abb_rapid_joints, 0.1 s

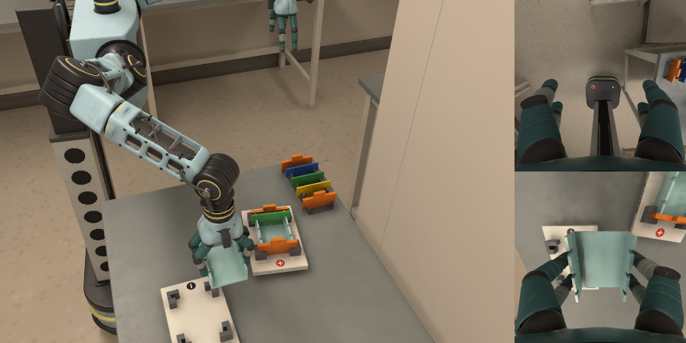R joints 34 125 -65 93 120 -66 -38, 236 -645 132, 1 0 -100, 99 10 1, 70, tips 19 -43 131, 19 44 131, -19 43 131, -19 -43 131. L joints 104 10 -82 60 -83 105 -37, 538 38 272, 0 0 -100, 0 -100 0, 112, tips 19 66 131, 19 -66 131, -19 -66 131, -19 66 131. Torso joints 654. Base. Camera 164 -1292 921, 17 74 -65, 98 -22 0
T_ROB_R: MoveAbsJ [33.8,125.4,-64.9,93.1,120.5,-65.8,-37.7], vmax, fine, tool0;
T_ROB_R: g_MoveTo 70.1;
T_ROB_R: Set_thumb [18.6,-42.7,131.2];
T_ROB_R: Set_index [18.6,43.5,131.4];
T_ROB_R: Set_middle [-18.6,43.4,131.4];
T_ROB_R: Set_ring [-18.6,-42.9,131.4];
T_ROB_L: MoveAbsJ [103.5,9.7,-82.2,60.4,-83.1,105.3,-37.4], vmax, fine, tool0;
T_ROB_L: g_MoveTo 111.7;
T_ROB_L: Set_thumb [18.6,66.1,131.0];
T_ROB_L: Set_index [18.6,-66.1,131.0];
T_ROB_L: Set_middle [-18.6,-66.1,131.0];
T_ROB_L: Set_ring [-18.6,66.2,131.0];
Set_torso [654.2];
Set_base [0.0,0.0,0.0];

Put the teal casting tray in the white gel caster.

T_ROB_R: MoveAbsJ [36.4,125.4,-72.9,86.4,123.3,-64.8,-48.4], vmax, fine, tool0;
T_ROB_R: g_MoveTo 55.4;
T_ROB_R: Set_thumb [18.6,-30.7,130.5];
T_ROB_R: Set_index [18.6,24.1,129.5];
T_ROB_R: Set_middle [-18.6,24.1,129.5];
T_ROB_R: Set_ring [-18.6,-24.0,129.5];
T_ROB_L: MoveAbsJ [103.7,9.6,-82.2,60.2,-83.0,105.4,-37.5], vmax, fine, tool0;
Set_torso [653.1];
Set_base [0.0,-0.1,0.0];
